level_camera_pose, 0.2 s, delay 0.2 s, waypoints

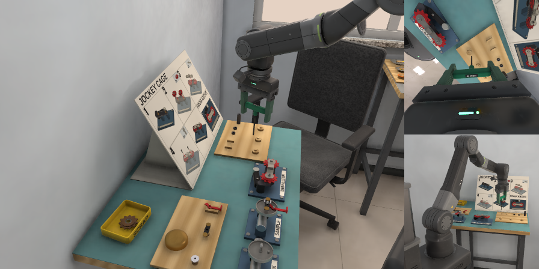R 167 483 896, 1 100 0, -74 1 67, 75. Base. Camera 635, 0 53 85, 100 -1 0
R542621474501600500426501567075 B500500500

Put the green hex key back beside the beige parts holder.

R538621499500600500415500553065
